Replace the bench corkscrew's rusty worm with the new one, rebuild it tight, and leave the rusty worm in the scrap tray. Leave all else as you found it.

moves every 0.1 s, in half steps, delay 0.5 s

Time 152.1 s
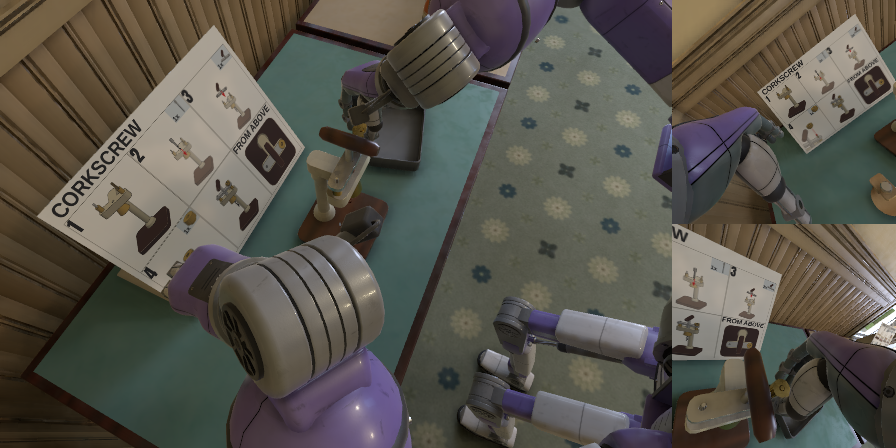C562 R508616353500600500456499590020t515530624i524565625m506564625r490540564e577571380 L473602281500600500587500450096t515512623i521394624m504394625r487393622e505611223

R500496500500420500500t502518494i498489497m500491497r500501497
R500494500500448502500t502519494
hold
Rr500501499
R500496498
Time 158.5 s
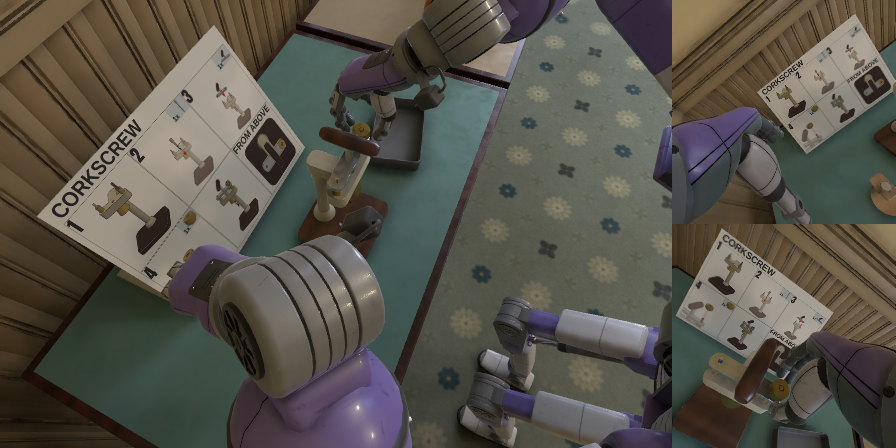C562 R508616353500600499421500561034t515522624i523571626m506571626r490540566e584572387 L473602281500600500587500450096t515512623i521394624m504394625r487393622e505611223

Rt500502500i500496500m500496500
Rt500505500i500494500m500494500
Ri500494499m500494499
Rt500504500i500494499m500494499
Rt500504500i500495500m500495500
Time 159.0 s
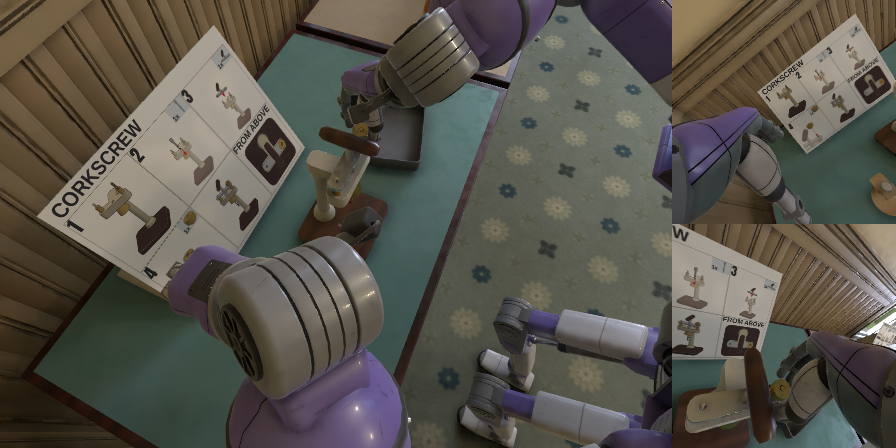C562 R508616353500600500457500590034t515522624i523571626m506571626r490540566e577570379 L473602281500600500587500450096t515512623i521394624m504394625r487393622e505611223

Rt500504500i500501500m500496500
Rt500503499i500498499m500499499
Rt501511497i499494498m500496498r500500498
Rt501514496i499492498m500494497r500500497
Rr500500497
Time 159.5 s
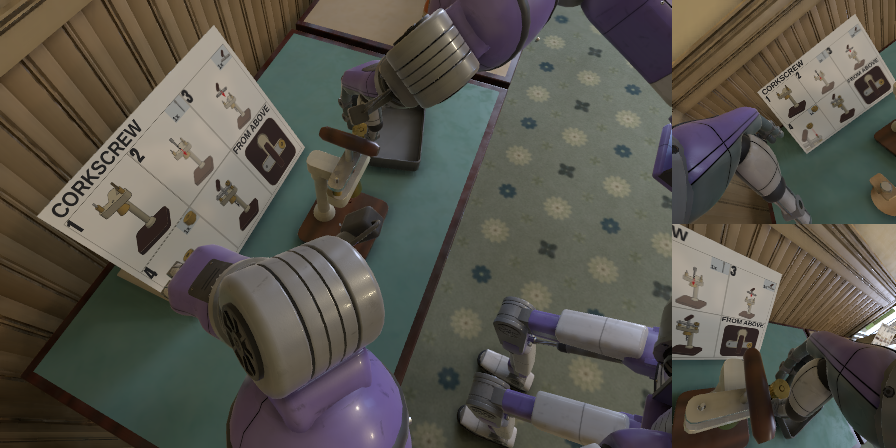C562 R508616353500600500457500590022t515527624i524565626m506563625r490540566e577570379 L473602281500600500587500450096t515512623i521394624m504394625r487393622e505611223

R500500500500494500500t501514496i499492498m500493497r500500497
R500498498500464500500r500500497
R500498498498432500500r500500497
R500498498498418500500r500500497
R500496498500416500500t501515495i498490497m500492497r500501497
R500496498500412500500t501517495i498489497m500491497
R500494498500418502500t502519494i498488496m500490496r500501498e545524536
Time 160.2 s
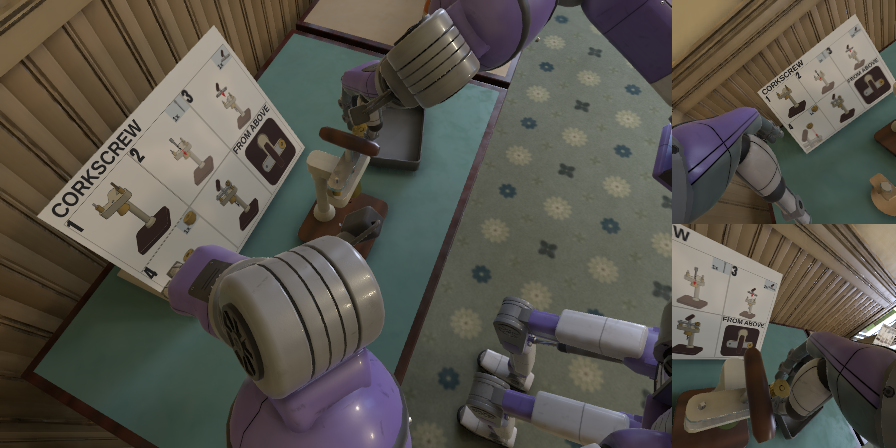C562 R508616353500600501452499588019t515529624i524564625m506562625r490540562e579571382 L473602281500600500587500450096t515512623i521394624m504394625r487393622e505611223

R500494500500450502500r500501499
Rr500501499
Rr500501499
hold
Rt501515496i499492498m500492497
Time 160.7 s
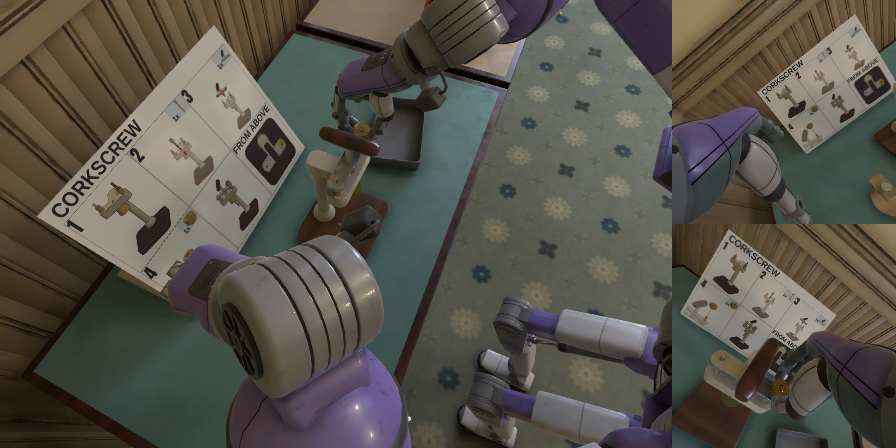C562 R508616353500600501404500529019t515530624i524564625m506563625r490541557e592577394 L473602281500600500587500450096t515512623i521394624m504394625r487393622e505611223

Rt500505499i500497499m500497499
Rt500499500i500501500m500501500r500500501
Rt500499500i500501500m500501500
Rt500499500i500502500m500502500
Rt500498500i500502500m500502500
Rt500495500i500505500m500506499r500499501
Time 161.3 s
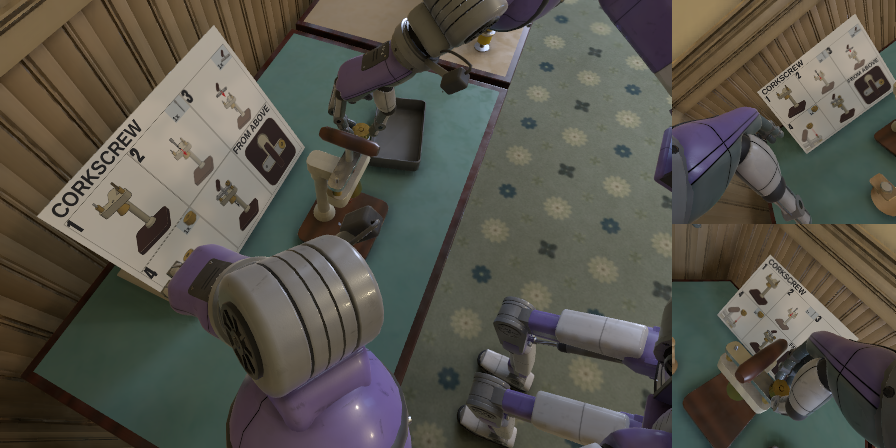C562 R508616353500600500401500514019t516529624i524564625m506562625r490543556e593578394 L473602281500600500587500450096t515512623i521394624m504394625r487393622e505611223

Rm500506499r500498504
Rm500504500r500499505
Rr500499506
R500502500500506500500r500499505
R500502500500536500500
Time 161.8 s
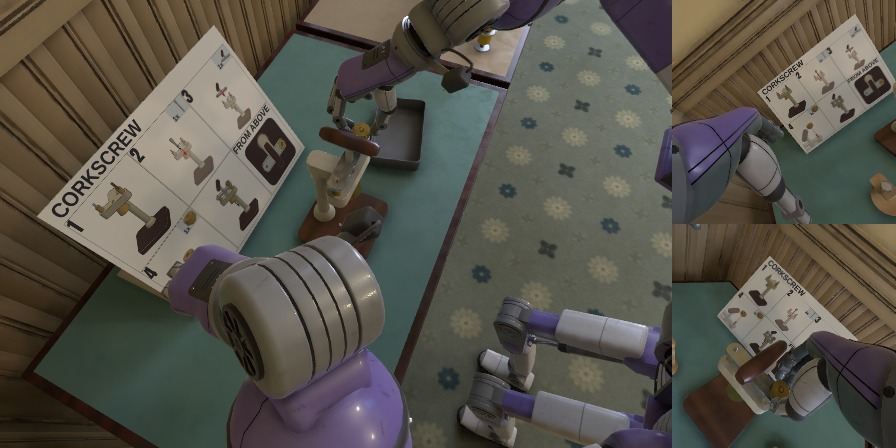C562 R508615353499600500401499514025t515526624i524567625m506566626r490543557e593578394 L473602281500600500587500450096t515512623i521394624m504394625r487393622e505611222

R500502498499568498500r500500502
R500500498500584500500
R500500500502586500500
R500500500500588500500
R500500500500582500500e448478444
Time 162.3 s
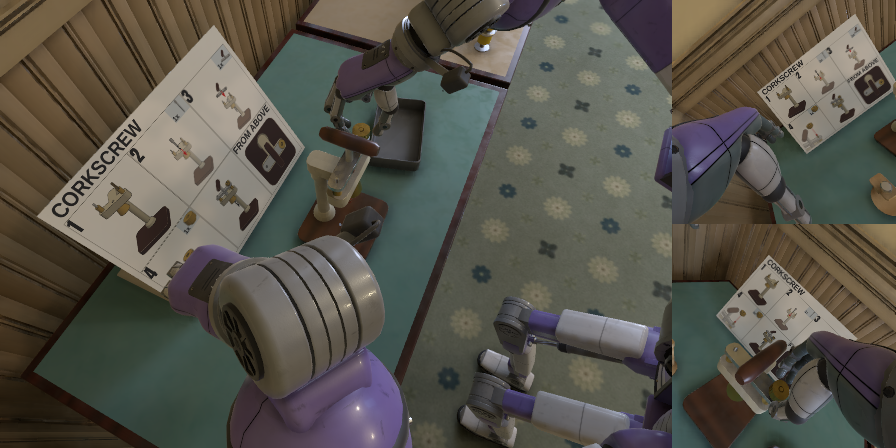C562 R508616353500600500402500520033t515523624i524571626m506571625r490540565e592577393 L473602281500600500587500450096t515512623i521394624m504394625r487393622e505611223

R500500500502552499500
R500500500
hold
R500500500500500500500t500503500i499497500m500497500
Rt500505500i499494500m500495500
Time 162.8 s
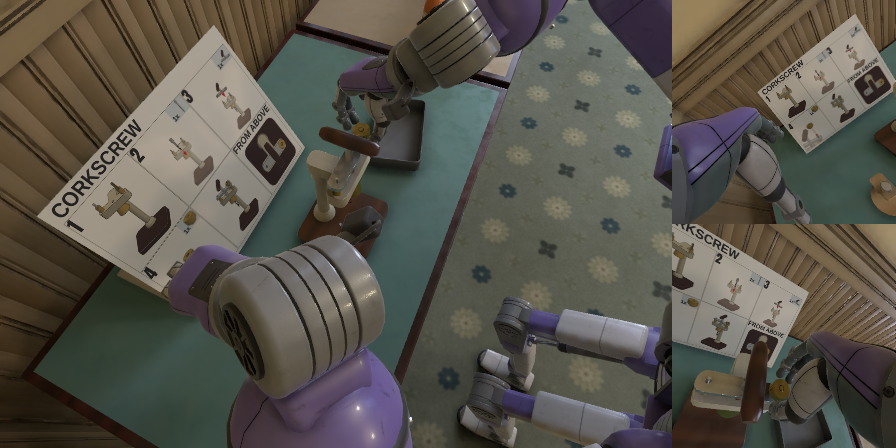C562 R508616353500600499444501583033t515523624i524571626m506571625r490540566e578570381 L473602281500600500587500450096t515512623i521394624m504394625r487393622e505611223

Rm500495500
Rt500504500i500494500m500495500
Rt500504500i500499500m500495500
Rt500499500m500495500
R500502500500494500500t500501499i500497499m500499499
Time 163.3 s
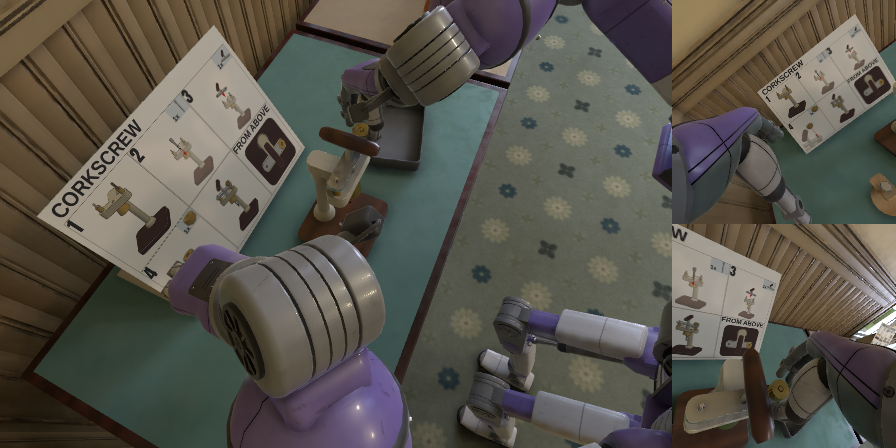C562 R508616353500600500457500590030t515524624i524569626m506570625r490540566e577570379 L473602281500600500587500450096t515512623i521394624m504394625r487393622e505611223

R500502500500464500500t500509498i500493498m500496498r500500499
R500500498500432500500t501516496i499490498m500494497r500500497
R500498498500416500500m500493498
R500498500500412500500m500493497r500500497
R500498498498414500500t501515496i498490497m499492497r500500497
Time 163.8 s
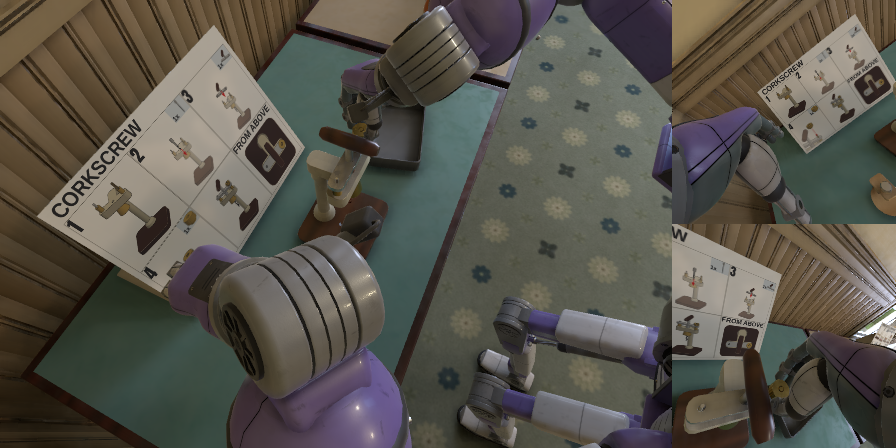C562 R508616353500600500456500590022t515527625i524565626m506563626r490540566e577570379 L473602281500600500587500450096t515512623i521394624m504394625r487393622e505611223

R500498498498418500500t502517494i498489496m499491496r500500497
R500498498500448502500t502519494i498488496m500490496r500500497
Rt502520493m500490496r500501497e513502507
hold
Rr500501498
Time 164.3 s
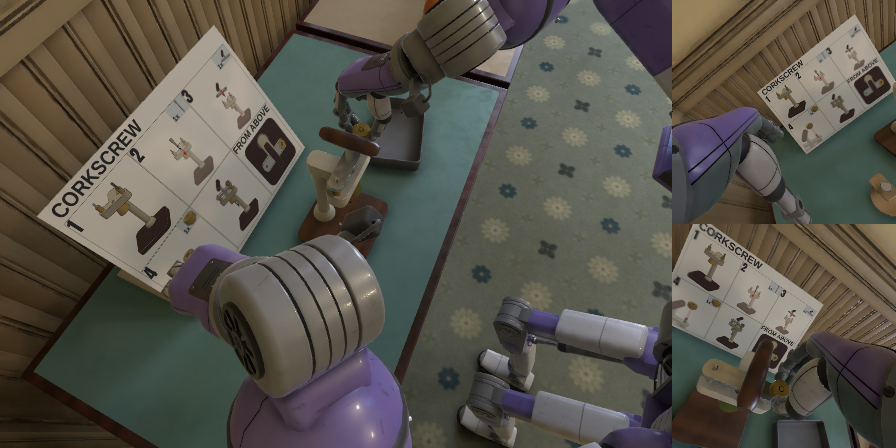C562 R508616353500600501410500544019t515529624i524564626m507563625r490540562e589576392 L473602281500600500587500450096t515512623i521394624m504394625r487393622e505611223

Rt502515495i499491497m500493497
Rt501505499i500497499m500497499r500500501
Rt500499500i500501500m500501500
Rt500499500m500501500
Rt500498500i499502500m500502500
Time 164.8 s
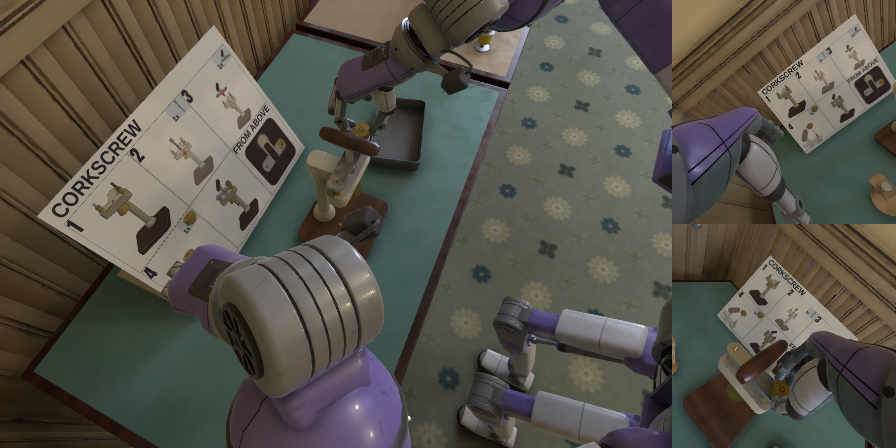C562 R508616353499600500401499514018t515530624i524563626m506563625r490542557e593578394 L473602281500600500587500450096t515512623i521394624m504394625r487393622e505611223

Rt500498500i500502500m500502500
Rt500495500i500506500m500505500r500499501
Rm500506499r500499504
Rr500499505
Rm500502500r500500505
R500500502500506500500
R500502500500536498500r500500502
R500502500500568498500
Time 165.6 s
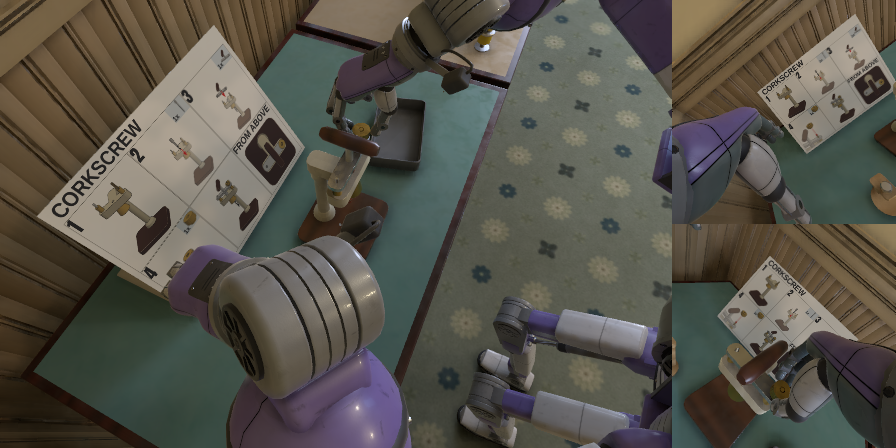C562 R508616352499600500401499515030t514524624i524569626m506569626r490541559e593578394 L473602281500600500587500450096t515512623i521394624m504394625r487393622e505611223

R498502500500582500500t501500500r500500501
R498502500500586500500
R500500500500588500500
R502500500502582500500
R502498500502552500500
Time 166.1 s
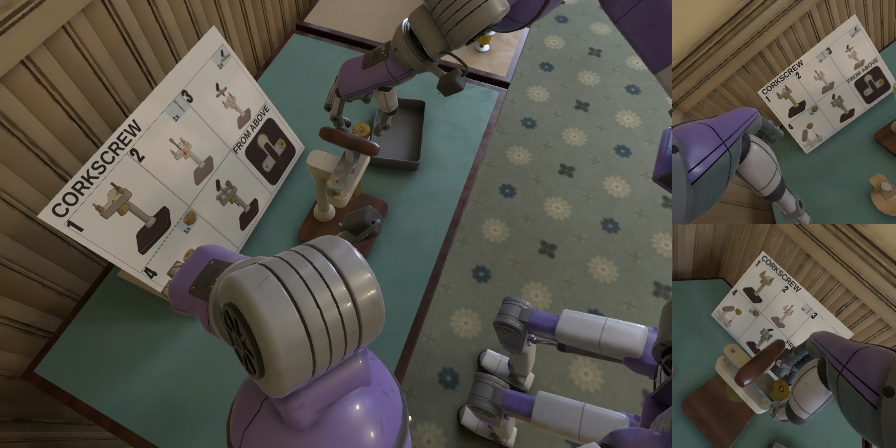C562 R508616353500600500405500532034t514523624i524571626m506572625r490540565e589575391 L473602281500600500587500450096t515512623i521394624m504394625r487393622e505611223

hold
hold
Rt500502500i500495499m500497500
Rt500504500i500493499m500495500
Ri500494500
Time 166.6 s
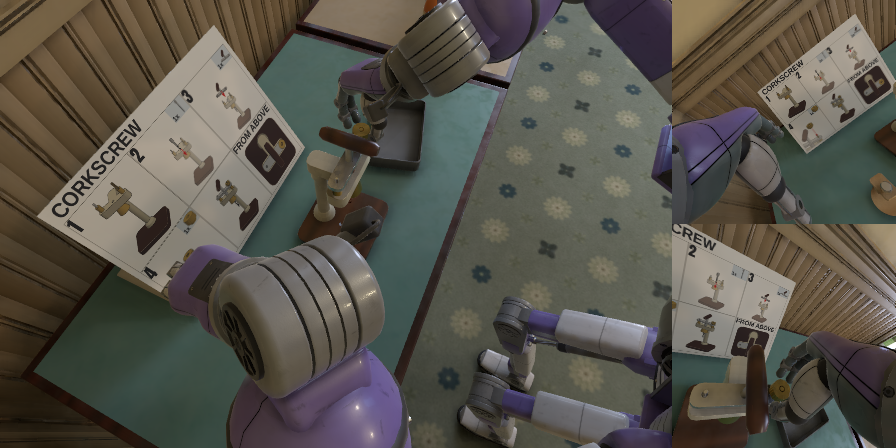C562 R508616353500600500454500589034t515523624i524571626m506572625r490540566e577571380 L473602281500600500587500450096t515512623i521394624m504394625r487393622e505611223

Rt500503500i500496500m501495500
Rt500503500i500501500m501495500
Rt500503500m500495500
R500500498500496500500t500499500m500495500
R500500500500464500500t500505498i499496499m500497498e521498522
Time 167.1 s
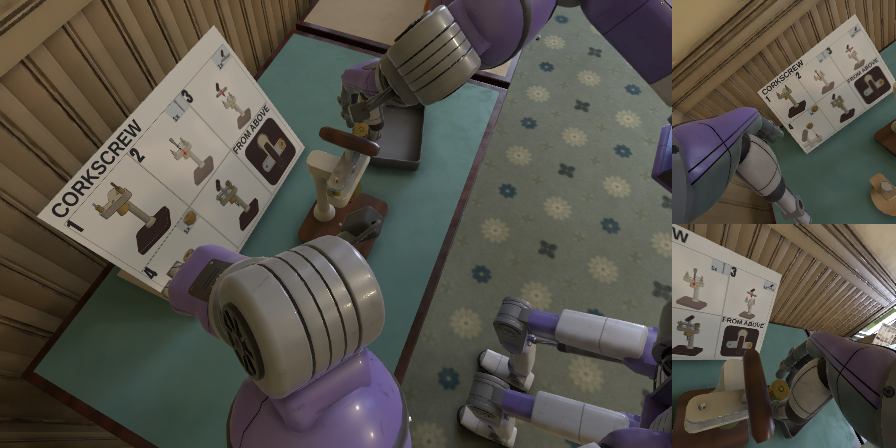C562 R508616353500600500456500590027t515525624i524566625m506568625r490540566e577570380 L473602281500600500587500450096t515512623i521394624m504394625r487393622e505611223

R500500500500432500500t501512497i499492498m500494497r500500497
R502500500500416500500
R500498500500414500500t501513497i499493499m499493498r500500497
R500498498500414500500t500513496i499492498m499493497r500500497
R500498498500420500500t501515495i498491497m500492496
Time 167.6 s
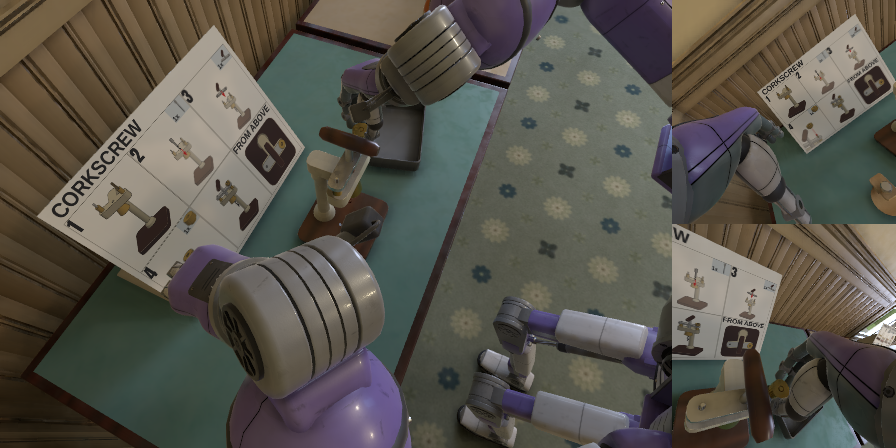C562 R508616353500600500452500588023t515527624i524566625m506564626r490540566e579570381 L473602281500600500587500450096t515512623i521394624m504394625r487393622e505611223

R500498500498450500500t501517495i498490497m500491496r500500497
Rt502518494r500501497
hold
R500498498500500500500r500501498
hold
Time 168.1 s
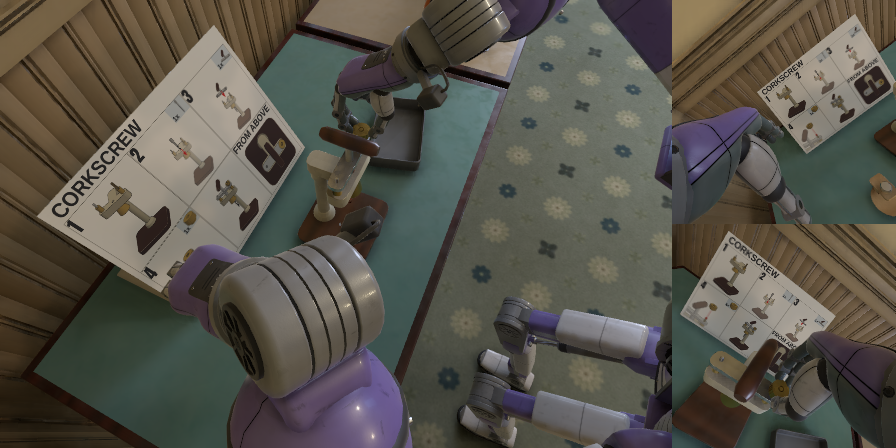C562 R508616353500600501404500529019t515530624i524565625m506563625r490540561e592577394 L473602281500600500587500450096t515512623i521394624m504394625r487393622e505611222

Rt501514496i499492497m500493497
Rt500505499i500497499m500498499
Rt500499500i500501500m500501500r500500501
Rt500499500i500501500m500501500
Rt500498500i500502500m500502500
Rt500498500i500502500m500502500
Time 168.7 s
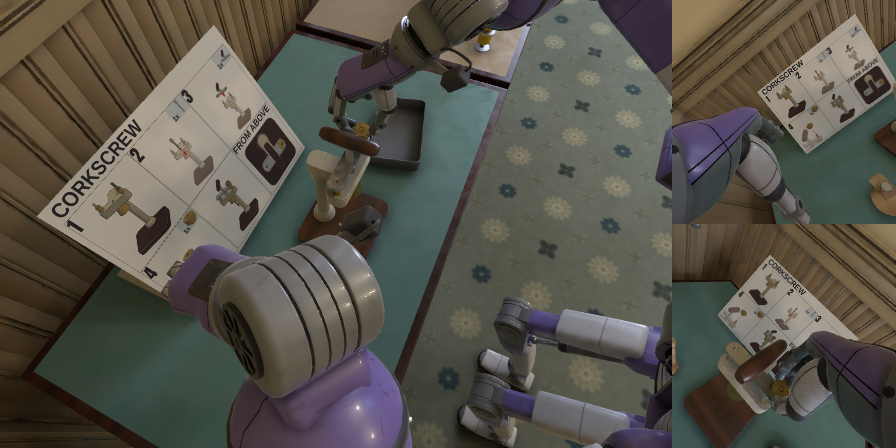C562 R508616353500600500401500514019t515530624i524564625m506563625r490542557e593578394 L473602281500600500587500450096t515512623i521394624m504394625r487393622e505611222

Rt500496500i500504500m500506500r500499501
Ri500504500m500506500r500499504
Rt500497500m500504500r500499506
Rr500499505
R500500500500506500500m501500500r500500504
R500500500500536500500
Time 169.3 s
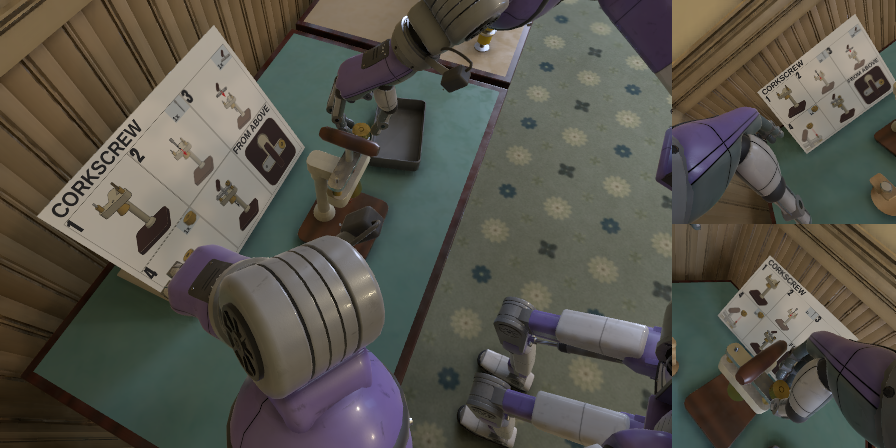C562 R508615353500600500401500514027t515526624i524568625m506568625r490541558e593578394 L473602281500600500587500450096t515512623i521394624m504394625r487393622e505611222

R500502500500568500500e470468470
R499502498500582500500t500499501
R498500500502586500500
R498500500502588500500
R500500500502584500500
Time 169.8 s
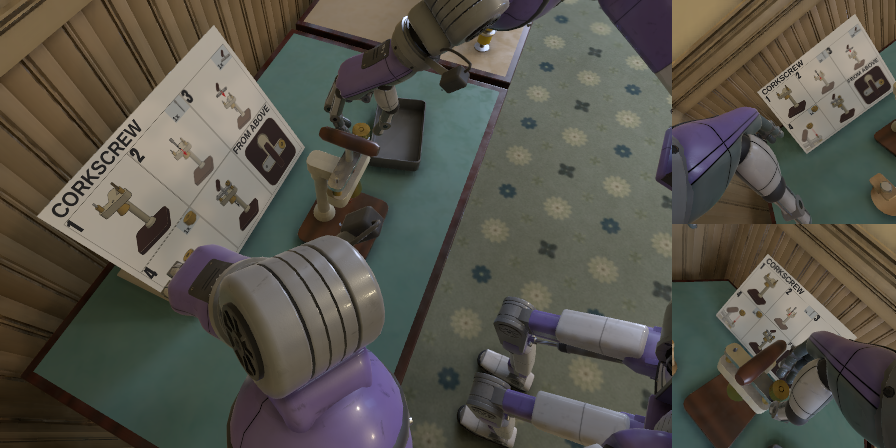C562 R508615353500600500403500526033t515523624i524571625m506572625r490540566e591577393 L473602281500600500587500450096t515512623i521394624m504394625r487393622e505611222

R500500500502552500500
hold
R500502502500502498500
R500500500t500504500i500498500m500497500
Rt500507500i500496500m500495500
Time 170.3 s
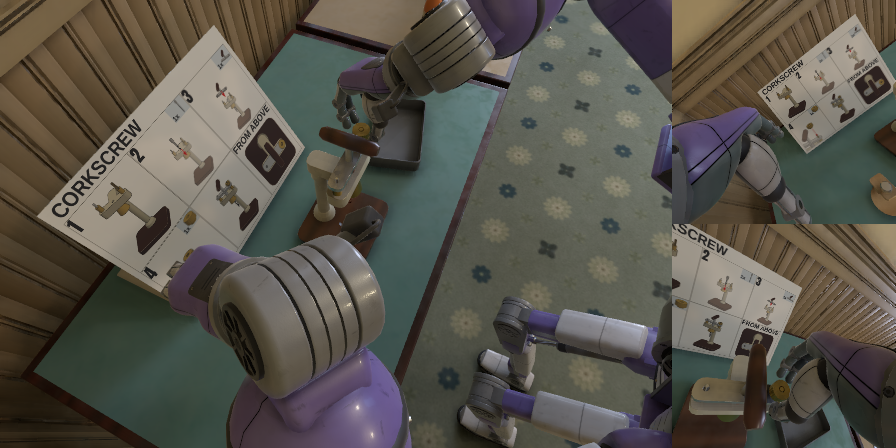C562 R508616353500600500450500586034t515522625i524571625m507572625r490541566e578570381 L473602281500600500587500450096t515512623i521394624m504394625r487393622e505611223

Ri500496500m500495500
Rt500506500i500496500m500495500
Rt500501500i500496500m500495500
Ri500496500m500494500
R500502500500494500500t500504499i499500500m500499499
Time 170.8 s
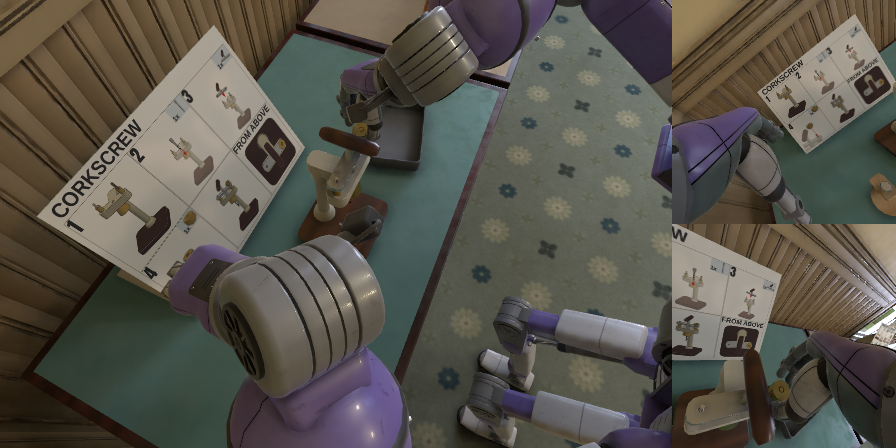C562 R508616353500600500457500590029t515525625i524569625m507569625r490541566e576570379 L473602281500600500587500450096t515512623i521394624m504394625r487393622e505611223

R500502500500464500500t501513497i499497499m499496498r500500499
R500500500498432500500t502521494i499493498m499493496r500500497
R501498502498416500500t502524492i499490497m499489496
R500498502500414500500t501522493r500500497e555522551
R500498502500414502500i499490497r500500497
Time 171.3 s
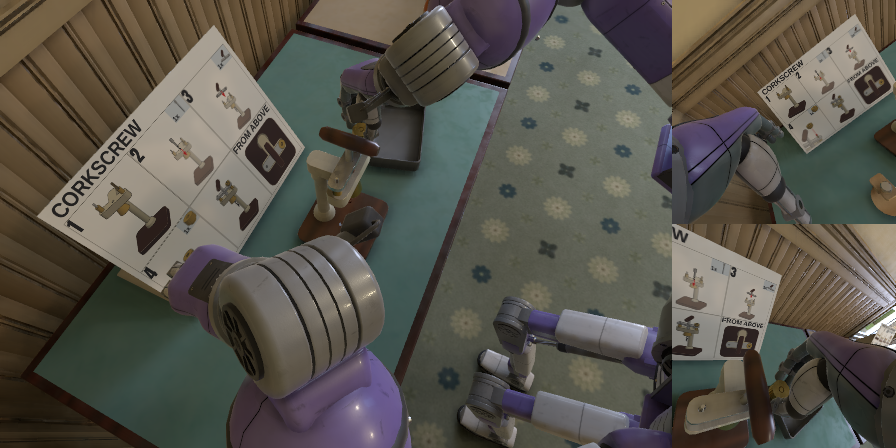C562 R508616353500600501455500589022t515527625i524565626m507564626r490541566e577570379 L473602281500600500587500450096t515512623i521394624m504394625r487393622e505611223

R500498502500420502500t500522492
R498498501500448502500r500500497
hold
R498498500r500501497
R498498500500500500500
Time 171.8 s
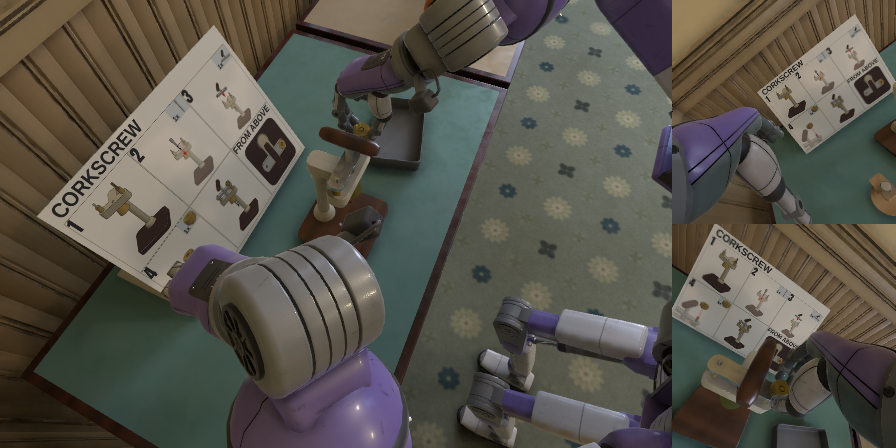C562 R508616353501600500407500537018t516531625i524564625m505563625r490541562e590575392 L473602281500600500587500450096t515512623i521394624m504394625r487393622e505611223

hold
Rt499522492i498491497r500501499
Rt499517495i498493498m501493497
Rt500506498i500498499m500497499
Rt501500500i501500500m500501500r500499501
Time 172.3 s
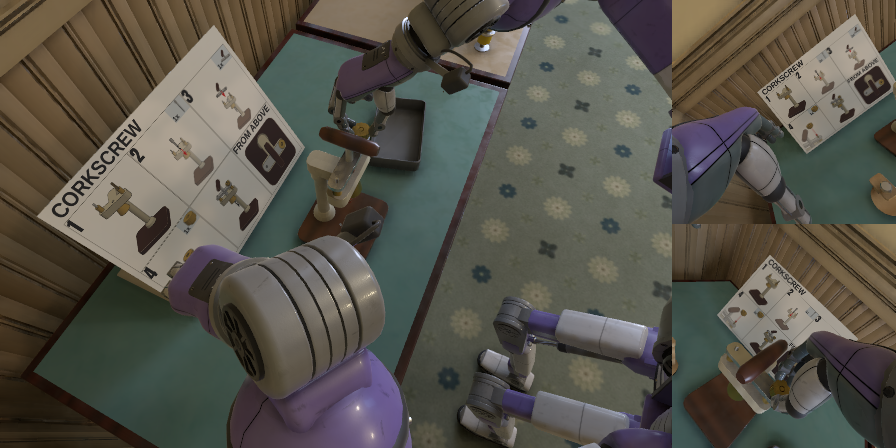C562 R508616353500600501401500514018t516531625i524564625m505563625r490541557e593578394 L473602281500600500587500450096t515512623i521394624m504394625r487393622e505611223

Rt500499500i500501500
R500498500t500499500i500502500m500502500
Rt500499500i500503500m500502500
Rt500495499i500506500m500505500r500500501
Rt500494499m500506500r500499504
Rt499496500r500499506
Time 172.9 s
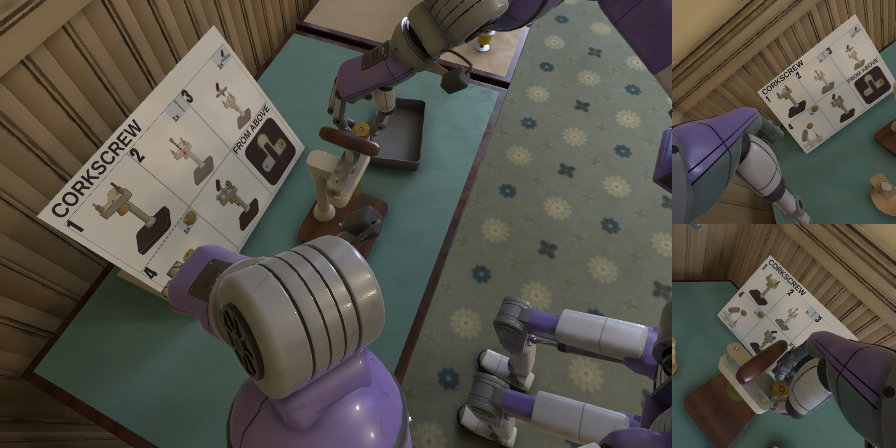C562 R508616353500600501401500514021t516528625i525565625m505564626r490542557e592578394 L473602281500600500587500450096t515512623i521394624m504394625r487393622e505611223

Rm501502500r500499506
R500500500500506500500r500500504
R500502500498536500500
R500502500498568500500r500500501
R500500498500582500500e457462458
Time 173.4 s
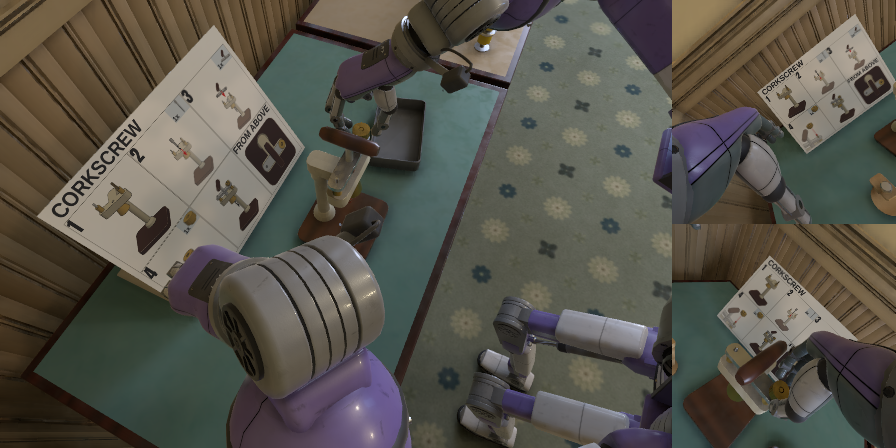C562 R508615353500600501401500515033t516523624i524571625m506571626r490541560e593578394 L473602281500600500587500450096t515512623i521394624m504394625r487393622e505611223

R500500498502586500500
R500502500502586500500
R500502500500580500500
R500500500502550499500
R500500498502518499500
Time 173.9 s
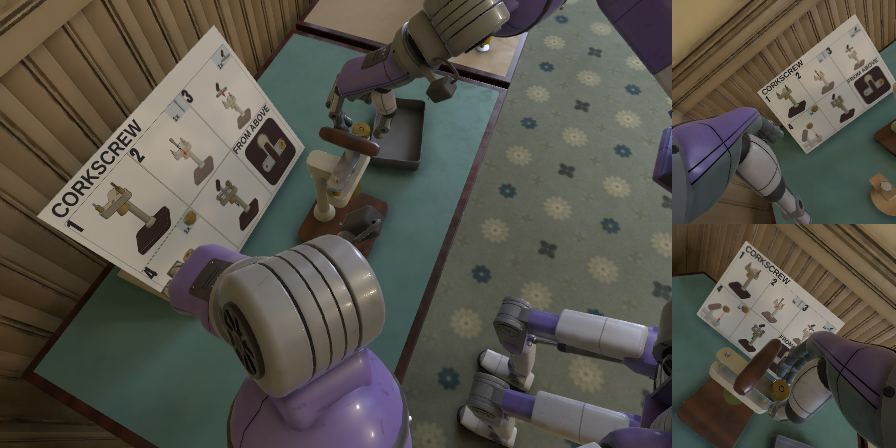C562 R508616353500600499412500547035t515522625i524571625m506572626r490540565e587573389 L473602281500600500587500450096t515512623i521394624m504394625r487393622e505611223

hold
Rt500504500i499498501m500497500
Rt500506500i499496501m500494500
Rt500506500i500495500
Rt500506500i500493500m500494500
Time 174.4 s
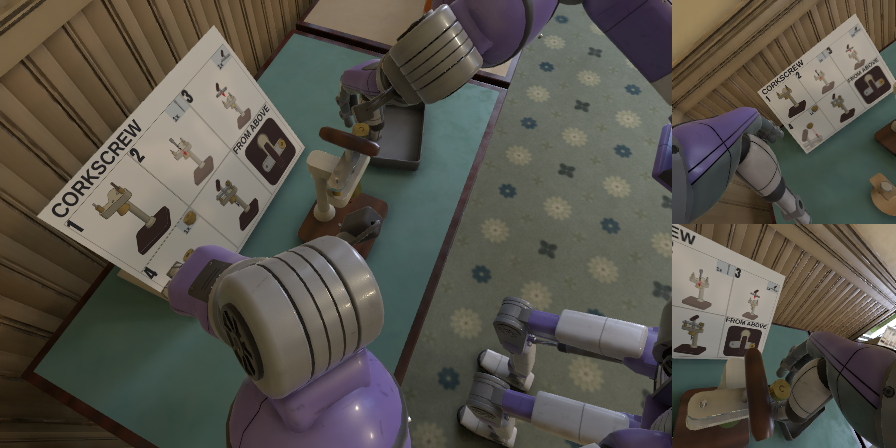C562 R508616353500600500456500590035t515522625i524571625m506572626r490540566e577570379 L473602281500600500587500450096t515512623i521394624m504394625r487393622e505611223

Rt500505500i500493500m500494500
Rt500501499i500498499m500499499
R500500500t501509497i499495498m500496498
Rt501517494i499492497m499493496r500500497
R500500500500494500500t502522493i498489497m499490496
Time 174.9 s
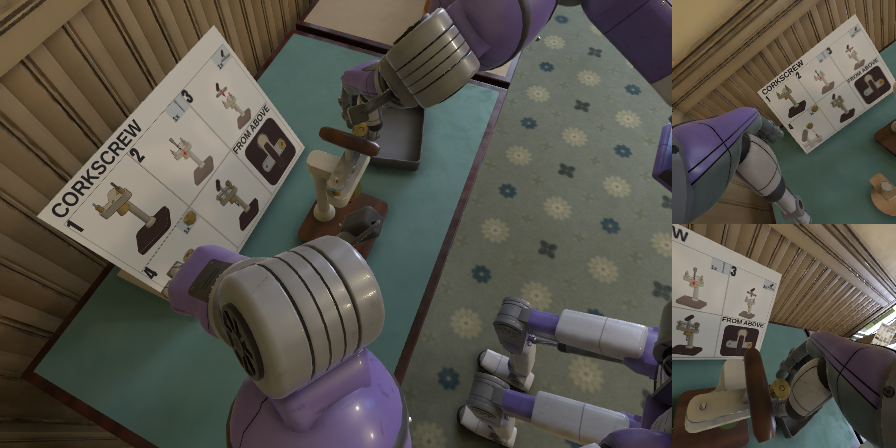C562 R508616353500600500457500590024t515528625i524567626m506566626r490540566e577570379 L473602281500600500587500450096t515512623i521394624m504394625r487393622e505611223

R500498502500464500500r500500497
R500498502500432500500r500500497
R500498502498418500500
R498496500498414500500r500500497
R498496500500414502500e551526544
R500496500500418502500t501521493r500501497
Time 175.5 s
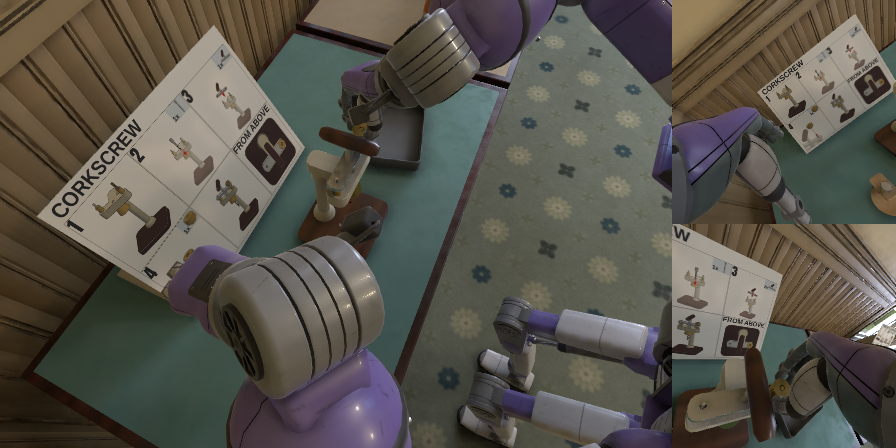C562 R508616352500600501452500588018t515530624i524564625m506564625r490540563e579570381 L473602281500600500587500450096t515512623i521394624m504394625r487393622e505611223

R500496500500450502500
R498496500500482502500
Ri499489496r500501499
hold
Rt501516495i499492497m500493497
